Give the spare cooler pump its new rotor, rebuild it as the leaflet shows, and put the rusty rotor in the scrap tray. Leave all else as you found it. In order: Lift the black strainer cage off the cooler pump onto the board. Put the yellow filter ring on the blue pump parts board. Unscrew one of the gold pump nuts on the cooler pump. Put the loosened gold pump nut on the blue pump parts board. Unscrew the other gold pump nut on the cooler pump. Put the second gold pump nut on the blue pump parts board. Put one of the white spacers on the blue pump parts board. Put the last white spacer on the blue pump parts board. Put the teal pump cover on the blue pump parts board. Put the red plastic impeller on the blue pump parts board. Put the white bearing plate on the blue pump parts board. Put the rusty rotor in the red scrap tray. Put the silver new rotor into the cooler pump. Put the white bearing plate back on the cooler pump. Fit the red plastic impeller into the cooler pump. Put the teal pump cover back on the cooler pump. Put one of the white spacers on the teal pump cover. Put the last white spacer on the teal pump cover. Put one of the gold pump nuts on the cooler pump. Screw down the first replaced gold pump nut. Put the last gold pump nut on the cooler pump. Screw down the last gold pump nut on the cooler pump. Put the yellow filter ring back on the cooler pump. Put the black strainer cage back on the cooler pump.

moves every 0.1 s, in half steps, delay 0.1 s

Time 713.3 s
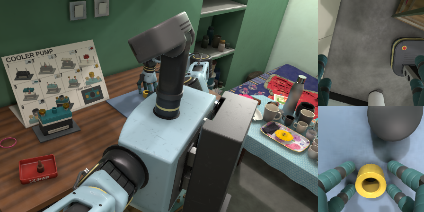C533 R506697578500600501565501424040t518472631i519529631m481529631r481471631e558627523 L401648327500600500544500590112t519566631i519434631m481434631r481566631e469592291

Rt500506500i500495500m500495500r500506500
R501498498t500506500i500494500m500495500r500506500
Rt500506500i500495500m500495500r500506500
Rt500506500i500495500m500495500r500506500
Rt500506500i500495500m500495500r500506500
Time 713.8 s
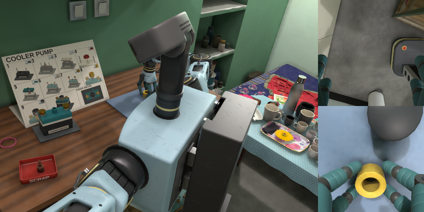C533 R506697578500600501565501424024t518481631i519521631m481522631r481478631e558627523 L401648327500600500544500590112t519566631i519434631m481434631r481566631e469592291

Rt500506500i500495500m500495500r500506500
Rt500501500i500499500m500499500r500502500
Rt500504498i500494498m500494498r500506498
Rt500506497i500489496m500488496r500511496
Rt500509496i500486494m500485494r500514494
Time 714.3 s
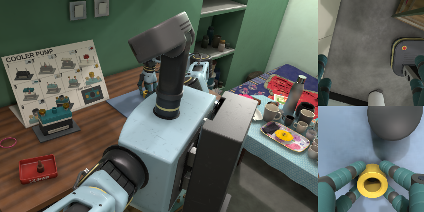C533 R506697578500600501565501424017t518486632i519518632m481520632r481482632e558626523 L401648327500600500544500590112t519566631i519434631m481434631r481566631e469592291

hold
Rt500507497i500491496m500486495
Ri500493498
hold
hold
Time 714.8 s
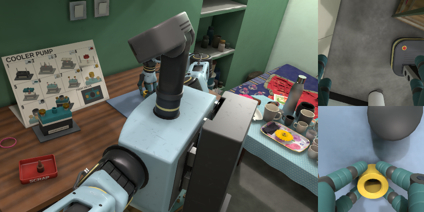C533 R506697578500600501565501424010t519488630i519514630m481519631r481484631e558627523 L401648327500600500544500590112t519566631i519434631m481434631r481566631e469592291

hold
R503480499
R501456498
R494426494
R484408484
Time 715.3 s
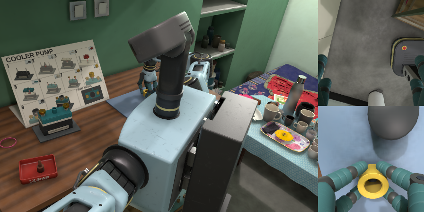C533 R506694578500600501565501424010t519488630i519514630m481519631r481484631e558626523 L401648327500600500544500590112t519566631i519434631m481434631r481566631e469592291

R461406461
R437416438498502499500
R416436419
R404454411498504499500
R399466407e451506512
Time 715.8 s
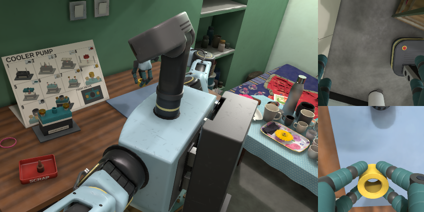C533 R496676568500600501565501424010t519488630i519514630m481519631r481484631e558624523 L401648327500600500544500590112t519566631i519434631m481434631r481566631e469592291

R398470405499504502500
R400470405
R402470404500504500500
R402470404
R401472403497502501500
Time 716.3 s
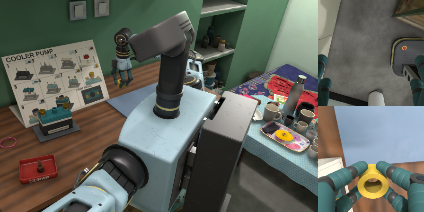C533 R473669548500600502562501422010t519489630i519514630m481519631r481484631e545626525 L401648327500600500544500590112t519566631i519434631m481434631r481566631e469592291

R400476405497502501500t499505498
R400480405
R400488405
R398494405
R397498406
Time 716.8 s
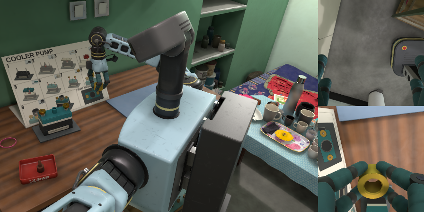C533 R450664527500600501561500421010t519488630i519514630m481519631r481484631e524628523 L401648327500600500544500590112t519566631i519434631m481434631r481566631e469592291

R397500406
R397500406
R397500406
R404502413501502503500
R417506422
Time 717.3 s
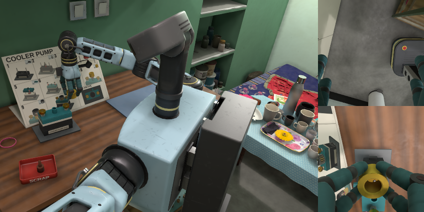C533 R426664506501600501561500421010t519488630i519514630m481519631r481484631e499628513 L401648327500600500544500590112t519566631i519434631m481434631r481566631e470592291

R445522446
R470536472
R490532492
hold
Rt499504499i501493497m501485494r501512495
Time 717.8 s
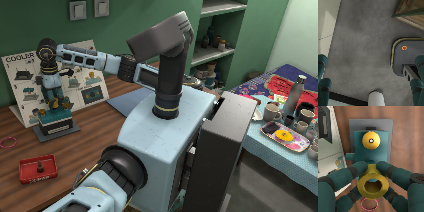C533 R414668495501600501560500420010t519488630i519514630m481519631r481484631e488628503 L401648327500600500544500590112t519566631i519434631m481434631r481566631e470592291

hold
hold
hold
hold
R505500504t500505498i501494498m501486495r501513495
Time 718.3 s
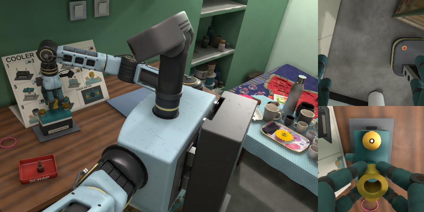C533 R414669495500600501560501420010t519488630i519514630m481518630r481484631e488628503 L401648327500600500544500590112t519566631i519434631m481434631r481566631e470592291

hold
hold
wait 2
R504502501
R504504501
R502506501
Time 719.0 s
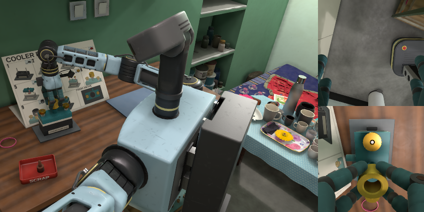C533 R414669496500600501561501420010t519488630i519514630m481518630r481484631e489628503 L401648327500600500544500590112t519566631i519434631m481434631r481566631e470592291

R502508501
R502506501
R504506501
R504504501
R504504501i501494499m501486495r501513495
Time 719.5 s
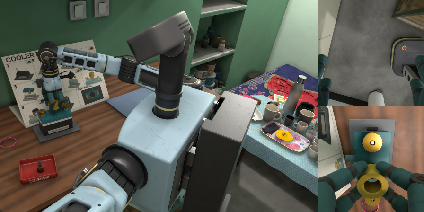C533 R414671496500600501561501420010t519488630i519514630m481518630r481484631e489629503 L401648327500600500544500590112t519566631i519434631m481434631r481566631e470592291

R502504501i501494499m501486495r501513495
R502506501i501494498m501486495r501513495
R502506501i501494498m501486495r501513495
R504504501t499507498i500490496m500488496
R504506501t499505498i500493497m500494498r500506498
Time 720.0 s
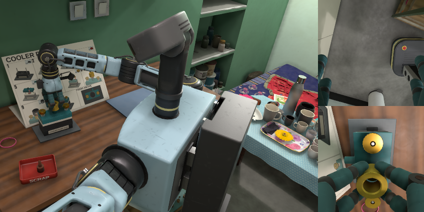C533 R414672496500600501561501420007t519490630i519513630m481514629r481488629e489629503 L401648327500600500544500590112t519566631i519434631m481434631r481566631e470592291

R504508501t499503499i500495498m500496499r500504499
R502508501m500495499
R502508501m500495498r500505498
R502508501t500503499i500495498m500494498
R502508501r500506498
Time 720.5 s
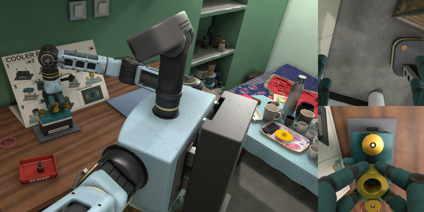C533 R414674496500600501560501420006t519491629i519512630m481514630r481488629e489630503 L401648327500600500544500590112t519566631i519434631m481434631r481566631e470592291

R502508501i500494498
R502506501
R504506501m500493498
R504506501r500507498
R504506501i500493497r500507497
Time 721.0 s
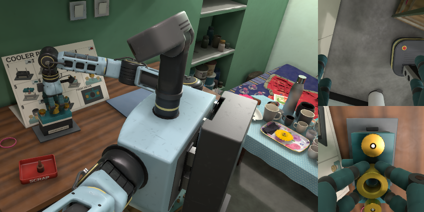C533 R414676496500600501561501420005t519491629i519512630m481514630r481489630e489631503 L401648327500600500544500590112t519566631i519434631m481434631r481566631e470592291

R502504501t499504498m500493497
R502504501m500492497
R502504501i500492497
Rr500508497
R502500501i500491496
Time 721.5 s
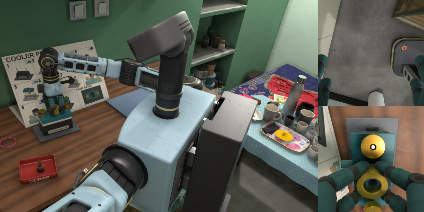C533 R414677496500600501560501420005t519491629i519512630m481514630r481489629e489631503 L401648327500600500544500590112t519566631i519434631m481434631r481566631e470592291

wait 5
Rt500503499i500493497r500507497
Rt500494501i500502500m500501500r500498500
Rt500482502i500514501m500513501r500485501
Rt499477502i500520502m500519502r500479502
R504498501t499482501i500521501m500519501r500480501
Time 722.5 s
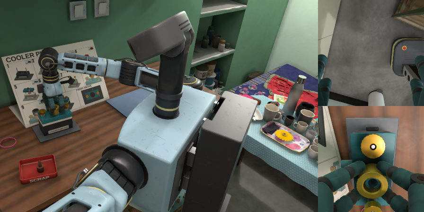C533 R414677496500600501561501420022t519481631i519518630m481519630r481482630e489631503 L401648327500600500544500590112t519566631i519434631m481434631r481566631e469592291

Ri500512500m500511500r500488500
Rr500495500
Ri500501500
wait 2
R502496501
R502484501
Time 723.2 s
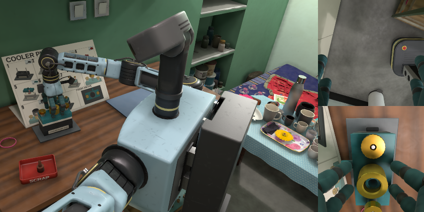C533 R414677496500600501560501420050t518467631i519533631m481533631r481467631e489631503 L401648327500600500544500590112t519566631i519434631m481434631r481566631e470592291

R502468501
R504452501
R504444501
R504448501
R502460501
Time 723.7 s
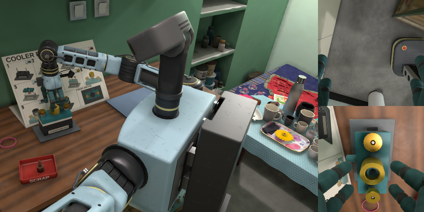C533 R414668496500600501560501420050t518467631i519533631m481533631r481467631e489628503 L401648327500600500544500590112t519566631i519434631m481434631r481566631e470592291

R502478501
hold
hold
hold
R522498516500498500500t500492500i500508500m500508500r500492500
R542498532
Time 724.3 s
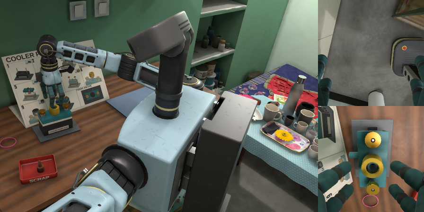C533 R414665496500600501560501420050t518467631i519533631m481533631r481467631e488626503 L401648327500600500544500590112t519566631i519434631m481434631r481566631e470592291

R569500556500498500500
R589500572500496500500
R607500589
R620498598498496499500
R627498602498496499500
